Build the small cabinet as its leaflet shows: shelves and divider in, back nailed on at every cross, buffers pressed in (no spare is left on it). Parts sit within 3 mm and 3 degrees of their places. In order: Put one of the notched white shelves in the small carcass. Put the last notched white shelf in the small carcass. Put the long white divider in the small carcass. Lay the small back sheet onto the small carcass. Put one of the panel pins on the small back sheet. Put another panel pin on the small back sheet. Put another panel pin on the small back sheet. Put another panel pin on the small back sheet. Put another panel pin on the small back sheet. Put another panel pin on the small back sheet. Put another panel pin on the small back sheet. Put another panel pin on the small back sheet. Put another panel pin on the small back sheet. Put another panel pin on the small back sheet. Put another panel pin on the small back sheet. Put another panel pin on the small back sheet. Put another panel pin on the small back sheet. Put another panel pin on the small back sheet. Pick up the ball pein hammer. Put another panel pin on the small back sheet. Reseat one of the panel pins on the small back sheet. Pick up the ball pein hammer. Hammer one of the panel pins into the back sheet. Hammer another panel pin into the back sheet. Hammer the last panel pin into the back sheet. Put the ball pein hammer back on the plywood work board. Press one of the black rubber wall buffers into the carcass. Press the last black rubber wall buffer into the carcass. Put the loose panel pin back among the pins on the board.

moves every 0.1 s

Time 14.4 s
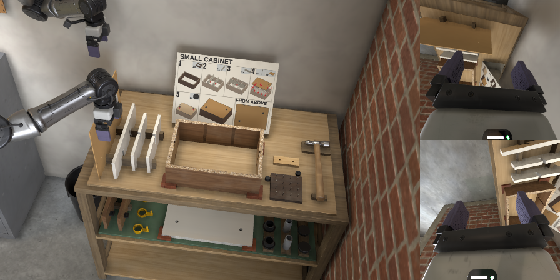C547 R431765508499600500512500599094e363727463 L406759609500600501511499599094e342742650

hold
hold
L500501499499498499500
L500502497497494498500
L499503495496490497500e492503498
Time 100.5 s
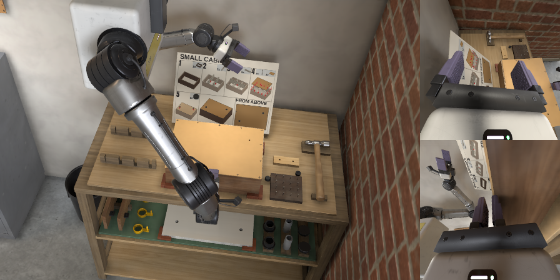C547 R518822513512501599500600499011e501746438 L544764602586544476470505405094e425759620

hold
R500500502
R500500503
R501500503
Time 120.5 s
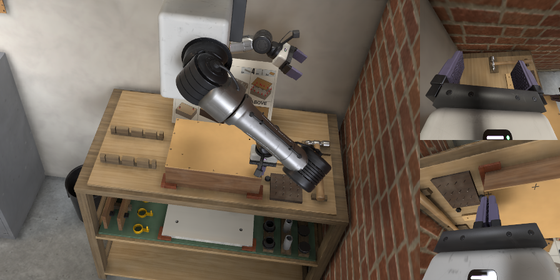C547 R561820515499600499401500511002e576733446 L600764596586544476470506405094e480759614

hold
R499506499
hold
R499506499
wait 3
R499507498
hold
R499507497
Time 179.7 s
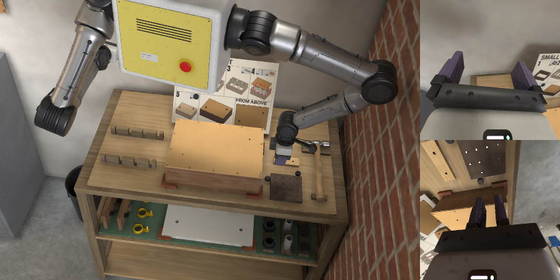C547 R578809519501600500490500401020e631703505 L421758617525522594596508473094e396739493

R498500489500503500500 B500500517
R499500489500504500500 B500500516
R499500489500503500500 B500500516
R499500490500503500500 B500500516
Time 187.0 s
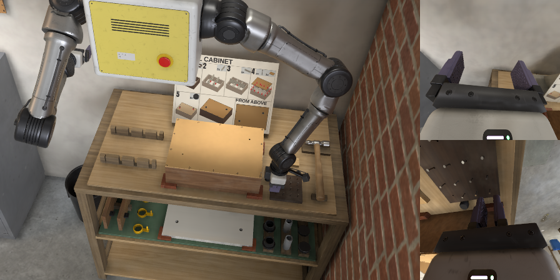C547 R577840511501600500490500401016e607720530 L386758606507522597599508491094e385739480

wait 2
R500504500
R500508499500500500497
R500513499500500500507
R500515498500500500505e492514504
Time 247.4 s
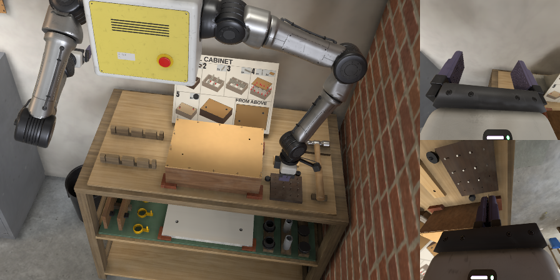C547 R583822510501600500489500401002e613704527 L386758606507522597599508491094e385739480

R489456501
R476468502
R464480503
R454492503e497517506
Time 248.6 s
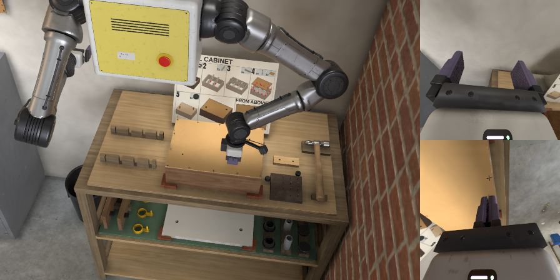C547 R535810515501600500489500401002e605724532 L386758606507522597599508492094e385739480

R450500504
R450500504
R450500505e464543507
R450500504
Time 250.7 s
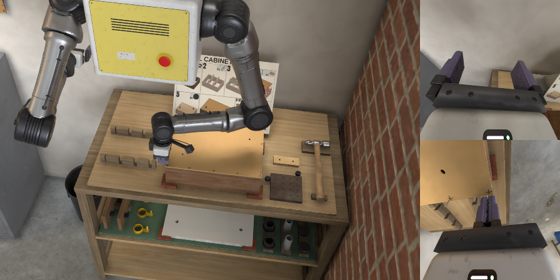C547 R472819521501600500489500401002e552767537 L386758606507522597599508491094e385739480

R500505500
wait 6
R500501500
R501502500
R501503500
hold
R501504501
hold
hold
R501504501500500500500
hold
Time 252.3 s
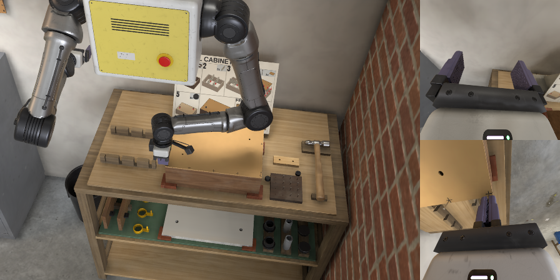C547 R472821521501600500489500401002e552767537 L386758606507522597599508491094e385739480

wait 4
R501505500
hold
R502506500
R502507501
R502508501
hold
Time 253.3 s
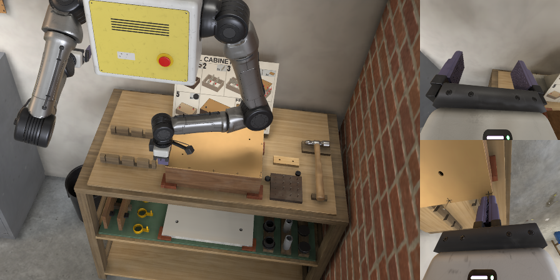C547 R472821521501600500489500401002e552767537 L386758606507522597599508491094e385738480

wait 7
R501508501
hold
hold
hold
R501509501
hold
hold
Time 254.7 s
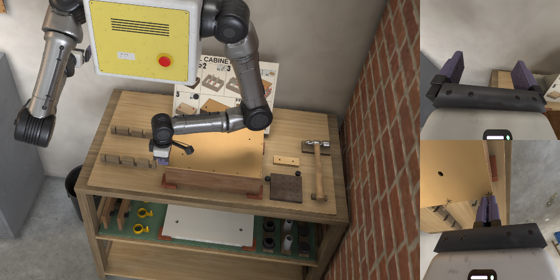C547 R472821521501600500489500401002e552767537 L386758606507522597599508491094e385739480

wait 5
R501506501
R501504500
R500502500
R500500500
hold
hold
hold
hold
R500500500500500500514
R500500500500500500510
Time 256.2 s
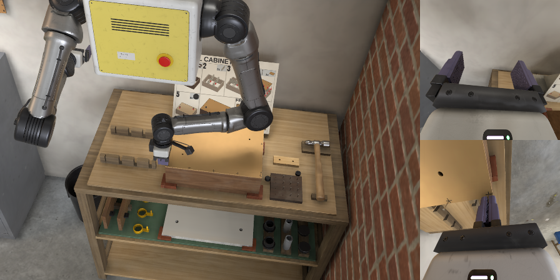C547 R472821521501600500489500401002e552767536 L386758606507522597599508491094e385739480

hold
hold
hold
hold
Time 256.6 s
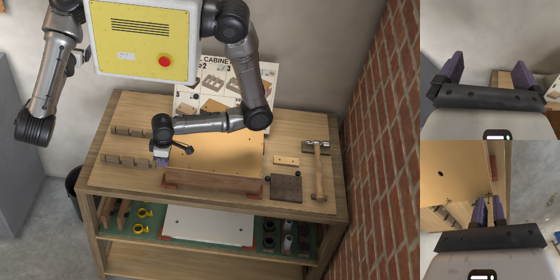C547 R472821521501600500489500401012e552767536 L386758606507522597599508491094e385739480

hold
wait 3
R500489501
R503479501
R517478500
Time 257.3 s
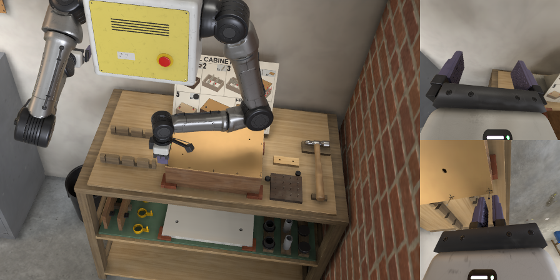C547 R472817521500600500489500401012e553767536 L386758606507522597599508491094e385739480

R534484499
R547492498e543481503
R550497498
R550500499
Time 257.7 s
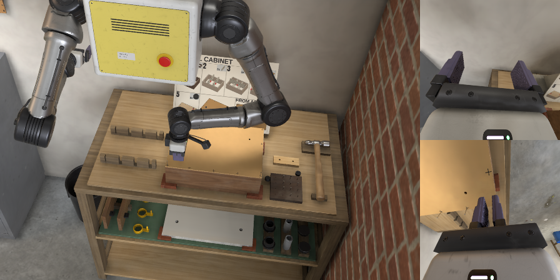C547 R488812521500600500489500401012e569760537 L386758606507522597599508491094e385739480

R551500499
R552501499
R551500499e542464500
R550500498
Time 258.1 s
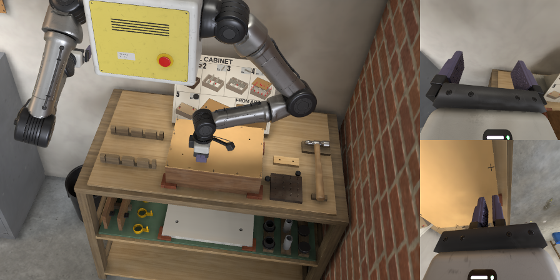C547 R509812520501600500489500401012e587746536 L386758606507522597599508491094e385739480

R550500499
R550500499
R550500499500500500504
R551501499
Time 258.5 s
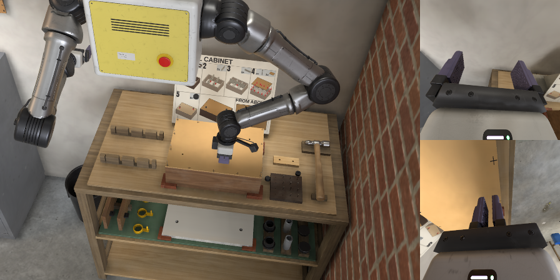C547 R530812519500600500489500401012e602729533 L386758606507522597599508491094e385739480

R551501498e523457495
R551500498
R550499498500500500497
R551500498
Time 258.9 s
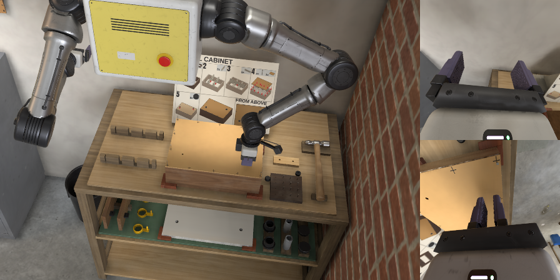C547 R550812518500600500489500401016e610711531 L386758606507522597599508491094e385738480

R551500499
R550500500500500500507
R550501499
R547505498
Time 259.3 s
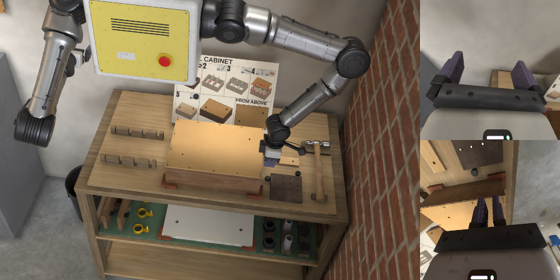C547 R571813518500600500489500401013e614697527 L386758606507522597599508491094e385738480

R541512498
R527527499
R514541499
R504549500e489545512
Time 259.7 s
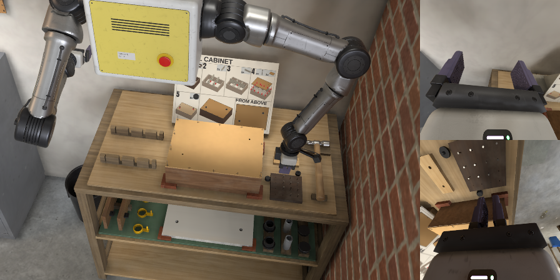C547 R584823517500600500489500401013e613701528 L386758606507522597599508491094e385739480

R500548500
R500539501
R500527500
R500514499
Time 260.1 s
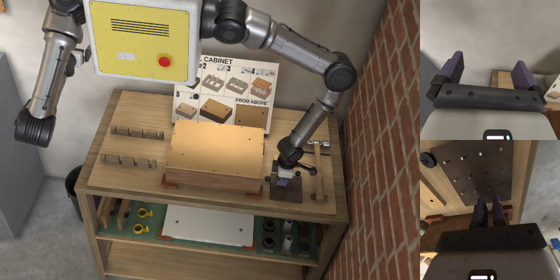C547 R584838517500600500489500401013e609716531 L386758606507522597599508491094e385739480

R500505500500500499504
hold
hold
hold
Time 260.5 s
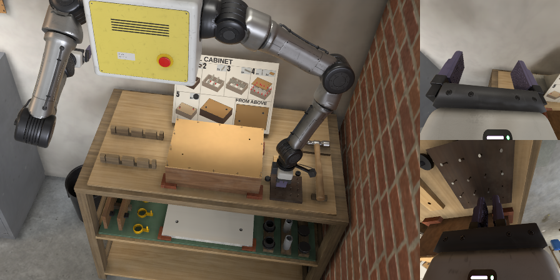C547 R584840517501600500489500401015e608717531 L386758606507522597599508491094e385739480

hold
R500500500500500500497
hold
hold
R501504501
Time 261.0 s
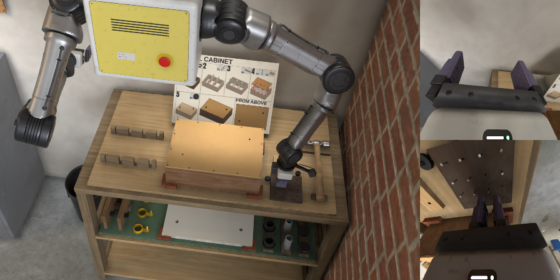C547 R584840517501600500489500401014e608717531 L386758606507522597599508491094e385739480

R501509501500500500496
R500513501
R500514500
R500512499
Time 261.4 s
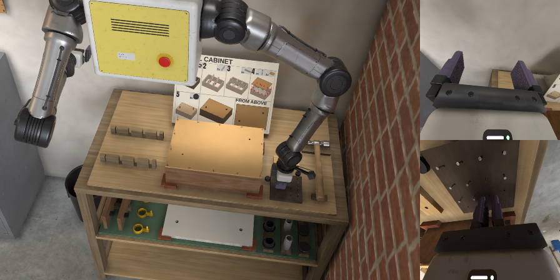C547 R584845517501600500489500401010e606721531 L386758606507522597599508491094e385739480

R501509499
R500505500
hold
hold
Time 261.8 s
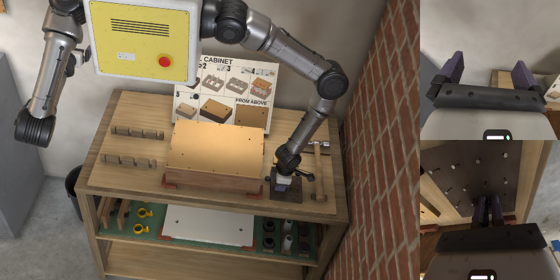C547 R584847517501600500489500401010e605723531 L386758606507522597599508491094e385739480

R501500500
R501500500500500500490
hold
R500500500
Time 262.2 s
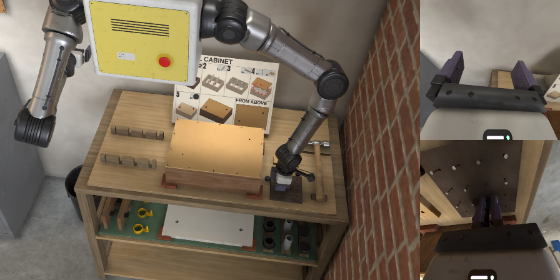C547 R584847517501600500489500401004e605723531 L386758606507522597599508491094e385739480

hold
hold
hold
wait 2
R499489500
